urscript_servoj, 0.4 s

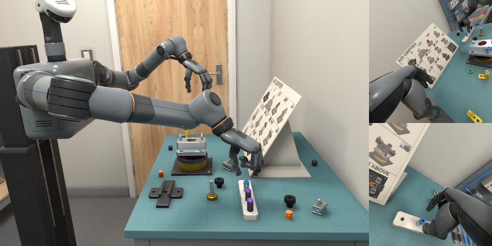R joints 76 68 -87 101 51 -60 82, 678 -239 79, 1 -1 -100, 96 -27 2, 17, tips 16 23 124, 26 69 125, 6 44 75, -13 41 66. L joints 17 72 6 127 78 -83 17, 515 292 221, 0 0 -100, -91 43 0, 60, tips 17 -8 124, 27 -84 125, 6 -85 125, -16 -85 121. Torso joints 624. Base. Camera 595 -1046 467, -10 95 -28, 99 9 -6
servoj([1.3328, 1.1799, -1.5264, 1.7700, 0.8885, -1.0392, 1.4305]) # right
rq_move(210) # right
set_thumb([0.016, 0.023, 0.124]) # right
set_index([0.026, 0.069, 0.125]) # right
set_middle([0.006, 0.044, 0.075]) # right
set_ring([-0.013, 0.041, 0.066]) # right
servoj([0.3005, 1.2515, 0.0971, 2.2239, 1.3686, -1.4416, 0.2981]) # left
rq_move(97) # left
set_thumb([0.017, -0.008, 0.124]) # left
set_index([0.027, -0.084, 0.125]) # left
set_middle([0.006, -0.085, 0.125]) # left
set_ring([-0.016, -0.085, 0.121]) # left
set_torso([0.624])
set_base([0.000, 0.000, 0.0000])

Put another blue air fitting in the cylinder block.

servoj([1.3104, 1.1746, -1.5279, 1.7618, 0.8797, -1.0133, 1.4276]) # right
set_thumb([0.017, 0.023, 0.123]) # right
set_middle([0.006, 0.044, 0.074]) # right
set_ring([-0.013, 0.040, 0.066]) # right
servoj([0.3005, 1.2511, 0.0963, 2.2241, 1.3674, -1.4408, 0.2983]) # left
rq_move(98) # left
set_thumb([0.017, -0.009, 0.124]) # left
set_index([0.027, -0.085, 0.125]) # left
set_base([0.000, 0.000, -0.0002])
